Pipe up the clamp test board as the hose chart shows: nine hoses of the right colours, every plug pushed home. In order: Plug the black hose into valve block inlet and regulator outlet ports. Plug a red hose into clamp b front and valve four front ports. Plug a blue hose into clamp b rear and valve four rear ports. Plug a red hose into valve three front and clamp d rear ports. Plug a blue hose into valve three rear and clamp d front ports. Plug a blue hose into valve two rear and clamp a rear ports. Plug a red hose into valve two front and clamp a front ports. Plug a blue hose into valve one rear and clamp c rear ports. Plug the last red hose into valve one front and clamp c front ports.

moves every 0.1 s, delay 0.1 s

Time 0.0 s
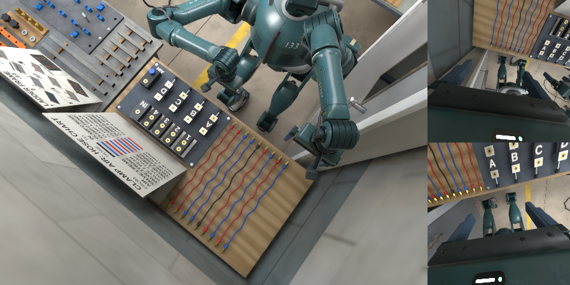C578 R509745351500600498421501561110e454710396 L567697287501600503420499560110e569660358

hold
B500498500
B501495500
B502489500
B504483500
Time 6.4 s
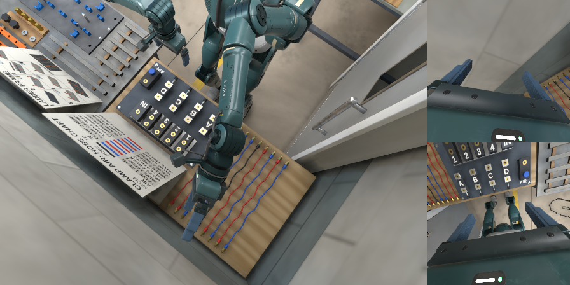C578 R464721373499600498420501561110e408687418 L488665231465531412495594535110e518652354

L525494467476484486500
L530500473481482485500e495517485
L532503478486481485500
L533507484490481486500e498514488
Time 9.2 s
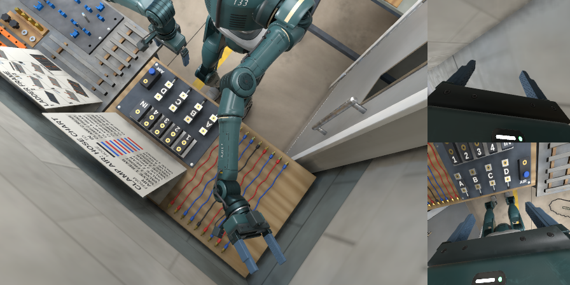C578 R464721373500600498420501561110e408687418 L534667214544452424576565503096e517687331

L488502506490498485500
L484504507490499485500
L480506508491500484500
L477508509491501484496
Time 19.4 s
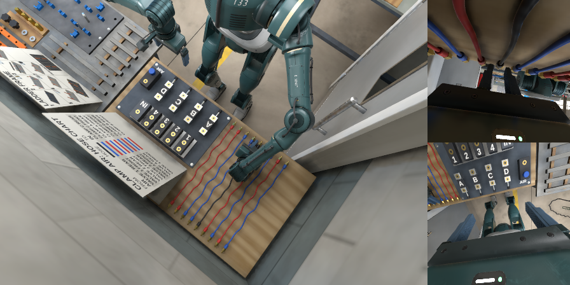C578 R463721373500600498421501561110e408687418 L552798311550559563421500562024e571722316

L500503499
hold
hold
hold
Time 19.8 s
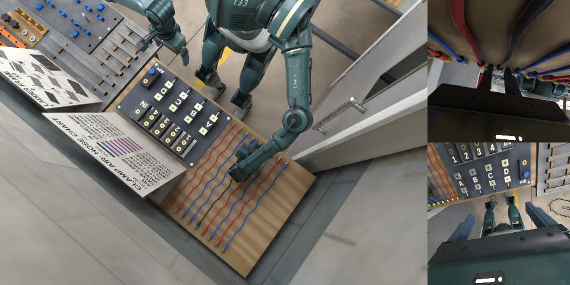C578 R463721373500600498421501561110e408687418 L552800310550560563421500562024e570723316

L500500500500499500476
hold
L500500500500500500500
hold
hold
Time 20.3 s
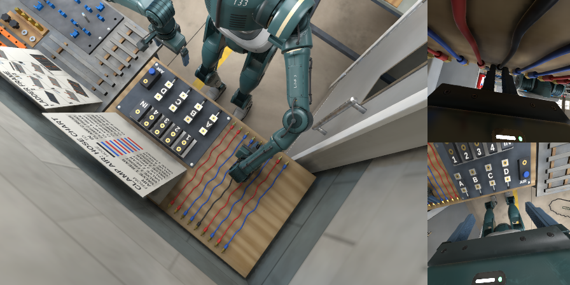C578 R463721373500600498420501561110e408687418 L552800310549560564421500561014e570723316

hold
L500497499
L500491499
L500481499e506486497
L498473499499500500500
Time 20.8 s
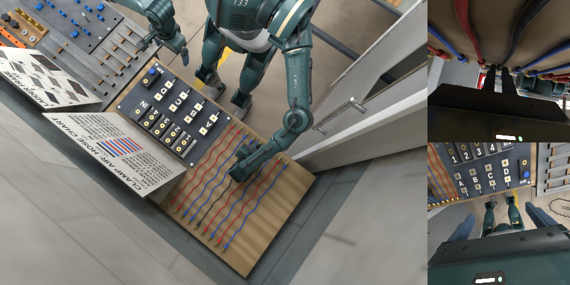C578 R463721373500600499420501561110e408687418 L552798310549560563421500562014e571722316

L496466496498500501500
L493463494497500503500
L492463492494500505500
L492467491492500506500
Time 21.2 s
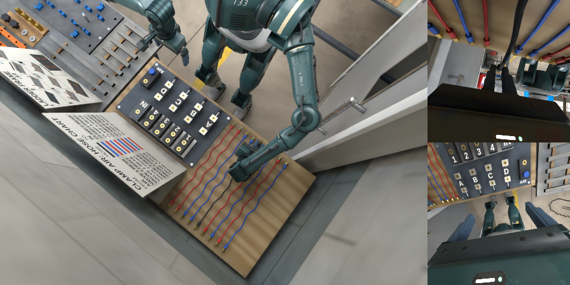C578 R463721373500600499420501561110e408687418 L551785309548563561421500562014e576714315

L492472490491500508500
L493476490490500508500
L493476489489499509500
L493476489489499509500
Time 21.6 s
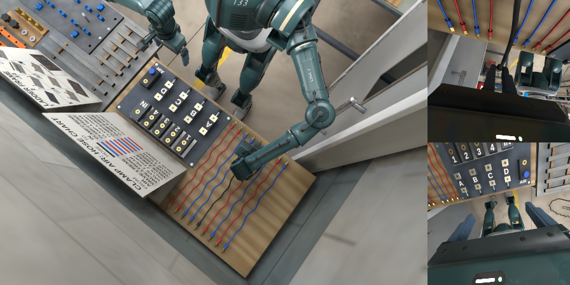C578 R463721373500600499420501561110e408687418 L548772305541575552421501562014e583706316

L492476489489500509500e513484504
Re500501500 L491477488489500508500
L491478489490500508500e511488504
L492478490490500508500
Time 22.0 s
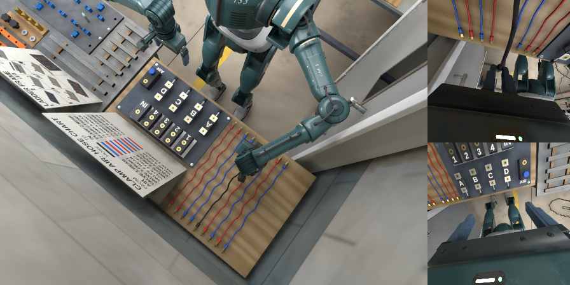C578 R464721373500600498420501561110e408686418 L544762300530587538421501561014e590701318

L491476490489500509500
L492478491489500509500
L496479491489500509500
L500480492489500509500
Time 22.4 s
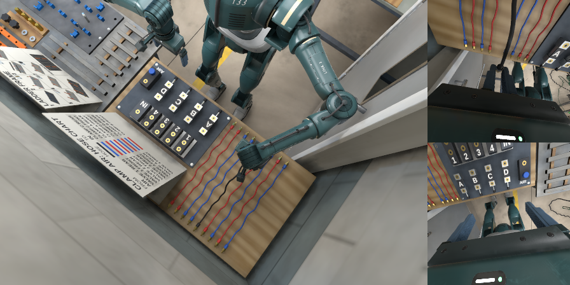C578 R462722372500600499421501561110e408686418 L539753295520595523421501562014e594697319

L504480493489499510500
L506499502500500501500 B500500500
hold
hold
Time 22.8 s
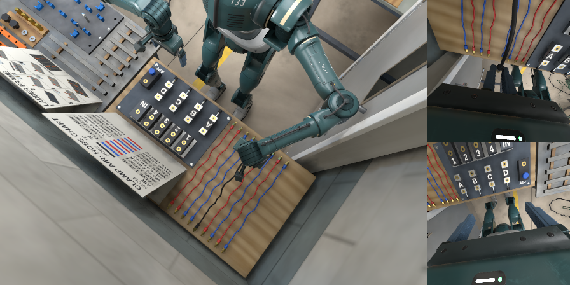C578 R462722372500600499421501561110e408686418 L537751294517597519422502562014e595696320

hold
hold
L501499501500500501500
L498499500
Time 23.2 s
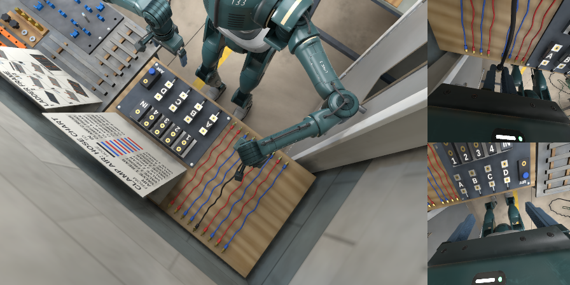C578 R462722372500600499421501561110e408686418 L537751294517597519422501563014e594696320

L495499499
L495500498
hold
hold
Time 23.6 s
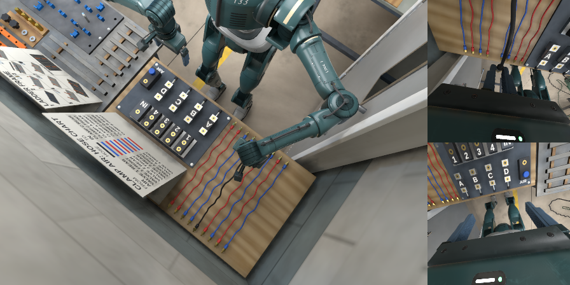C578 R464721373499600498421500561110e408686418 L536751293516597519422501563014e592696319

hold
hold
L498498497
L495495493499500501500
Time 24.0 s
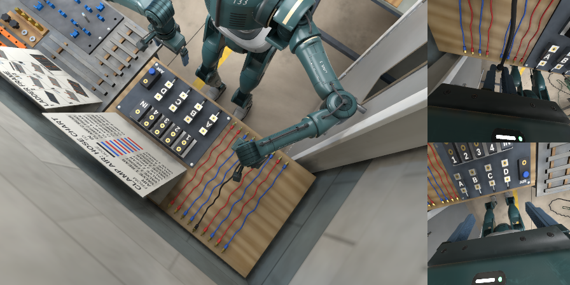C578 R463721373500600499421501561110e408686418 L535751293516597519422501563014e591696318

L490489487498499502500
L486484482497499502500
L483479477496499503500
L481476474495499503500
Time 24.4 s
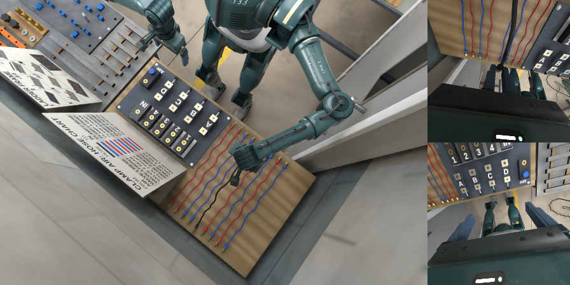C578 R463721373499600498421501561110e408686419 L530745287514598516421501562014e585694317

L483473476495499503500
L484469479495500504500
L487465483496500504500
L489464486496500503500e485482501
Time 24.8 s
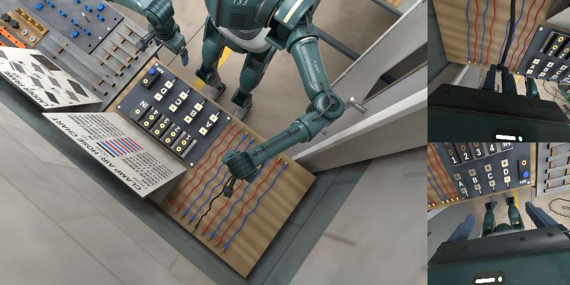C578 R463721373499600498421501561110e408686418 L523733277509599510421501561014e577689315

L490464486496500503500
L491464485495500503500
L492464487495501503500
L492463490495502504500
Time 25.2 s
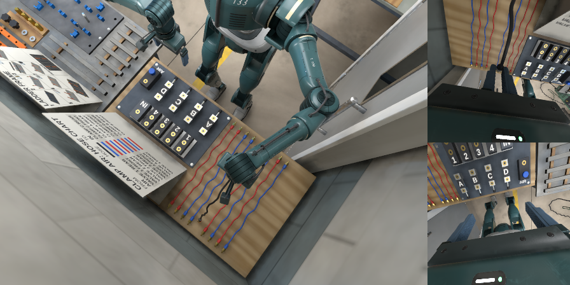C578 R463721373500600498421501561110e408686418 L520720271505600505421501561014e572684316

L494462494495504505500
L496462498494506505500
L498463501494507505500e504484505
L500468502495507505500
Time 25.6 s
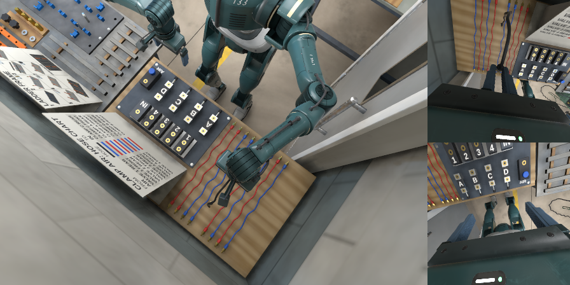C578 R463721373500600498421501561110e408686418 L517704268498600497424501565014e569677317

L501478501496505503500
L501487501497503502500
L500494500
hold
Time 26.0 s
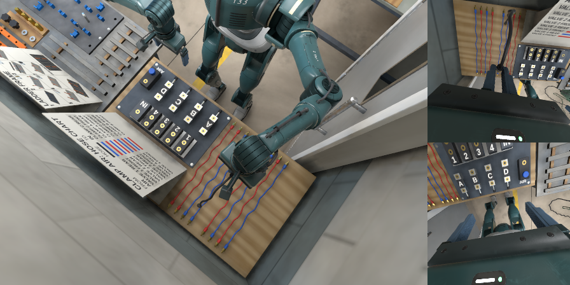C578 R463721373500600499421501561110e408686419 L517694269493599491429502571014e571673318

L500500500
hold
hold
hold
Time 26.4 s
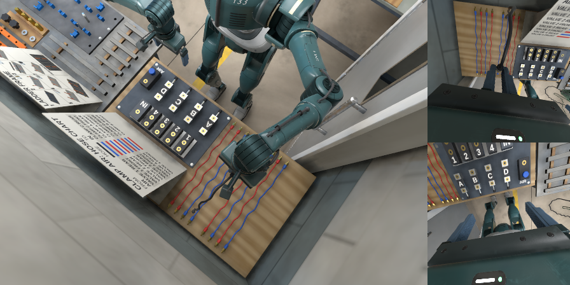C578 R463721373500600499421501561110e408686419 L517693269493599491430501571014e571673319

R501500501500501499500
R505501502501502496500
R510502503502504492500e498503503
R515503505503506488500
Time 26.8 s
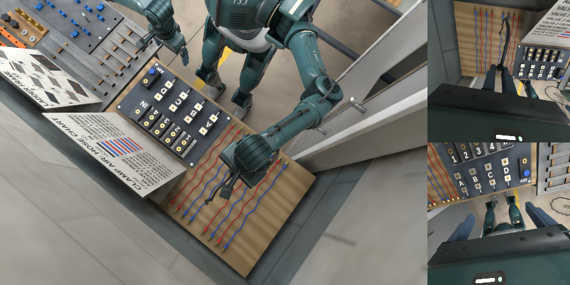C578 R464721373502600499422502562110e408687419 L517693269493599491430501571014e571673319

R521502507504509484500e494505508
R526499509505512480500e493505510
R530495510508516476500e492507512
R534490511511519472500e491511514
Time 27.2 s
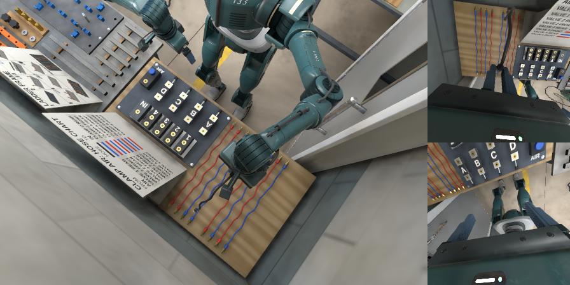C578 R473722376524597503432514572110e405689422 L517693269493599491430501571014e571673319

R536483510515522469500e491512516
R535474507518525466500e491512518
R532465503523528464500e491513520
R526456498527529462500e491513521 Le500498501
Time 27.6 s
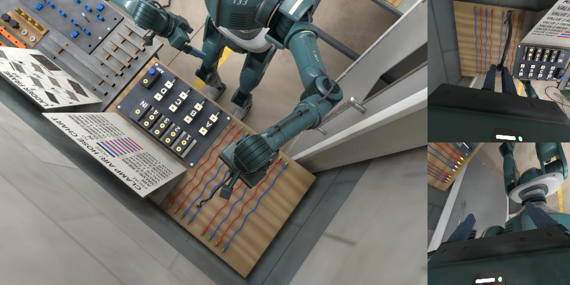C578 R489715381565576508467519593110e402693428 L517693269493599491430501571014e571673319

R516450490532530460500e491515523
R504446482536531458500e492514525
R491448474541531457500
R477452466543530456500e494514526
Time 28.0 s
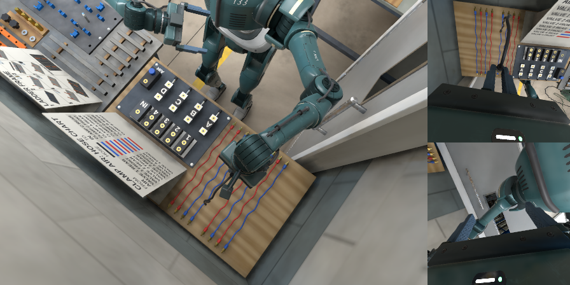C578 R497693377596527495511477597110e398698437 L517693269493599491430501571014e570673319

R462461460546529454500
R450475457547527454500e496511528
R440491457548525454500
R434506460547524454500
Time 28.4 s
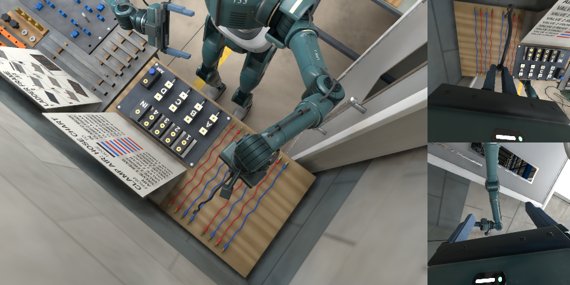C578 R483676360588482456508415552110e395704448 L517693269493599491430501571014e571672319

R432522467546524454500
R435535476544523456500
R440546485540521458500
R447552493537520460500e502507522
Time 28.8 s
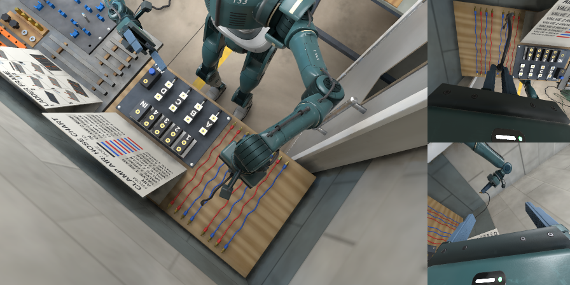C578 R454683344551481416455411492110e395706460 L517693269493599491430501571014e571672319

R455556501535518463500e502505520
R463554509532517468500
R471551514528516472500
R480544516524514476500
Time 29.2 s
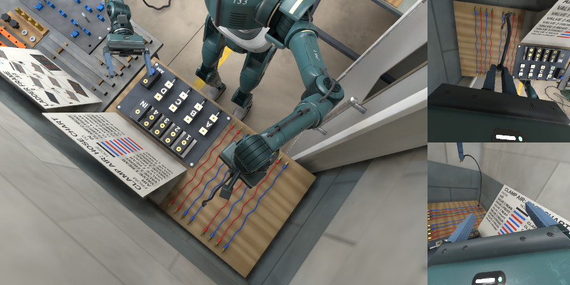C578 R434707343523511403413459474110e395708469 L517693269493599491430501571014e571672319

R486539516521511480500
R490530514516509485500
R493522512512507489500
R497513508507504493500
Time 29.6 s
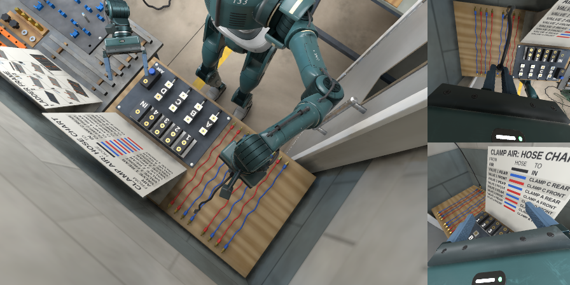C578 R426724349513536407402494483110e396708474 L517693269493599491430501571014e571672319

R499505503
hold
R500500500
hold
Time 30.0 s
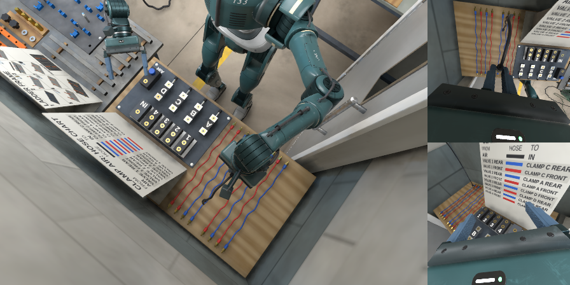C578 R425728351512541409401501487110e396708475 L517693269493599491430501571014e571672319

hold
hold
hold
hold
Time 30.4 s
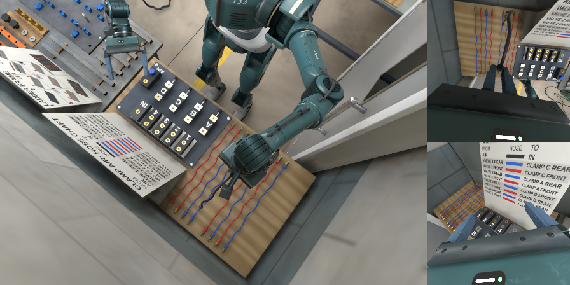C578 R425728351512541409401501487110e396708475 L517693269493599491430501571014e571672319

hold
hold
hold
R501500499
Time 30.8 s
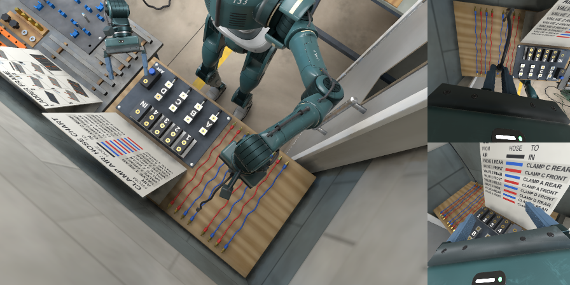C578 R425728351512541409401500487110e396708475 L517693269493599491430501571014e571672319

hold
R500500500
hold
hold
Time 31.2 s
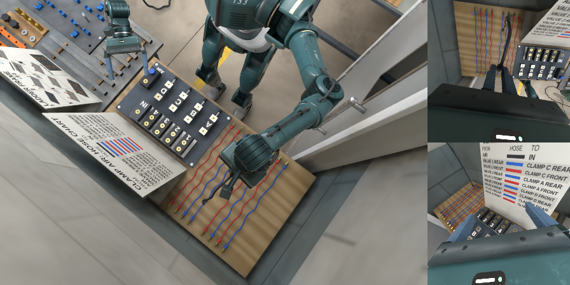C578 R426728351512541409401500487110e396708475 L517693269493599491430501571014e571672319

hold
hold
hold
hold
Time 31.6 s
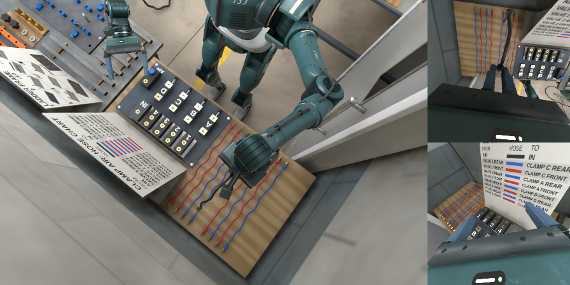C578 R426728351512541409401500487110e396708475 L517693269493599491430501571014e571672319

hold
hold
hold
hold
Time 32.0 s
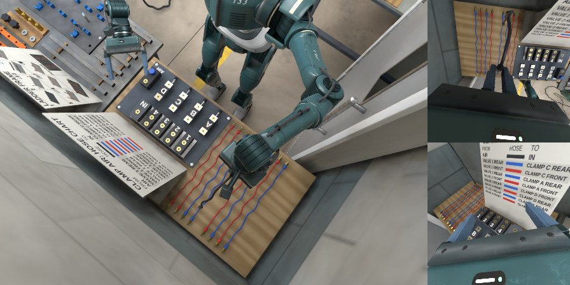C578 R425728351512541409401500487110e396708475 L517693269493599491430501571014e571672319

hold
hold
hold
hold
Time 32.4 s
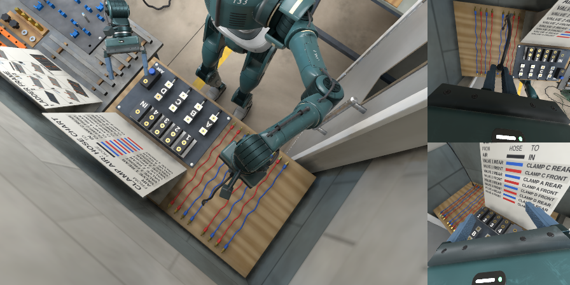C578 R425728351512541409401500487110e396708475 L517693269493599491430501571014e571672319

hold
hold
hold
hold
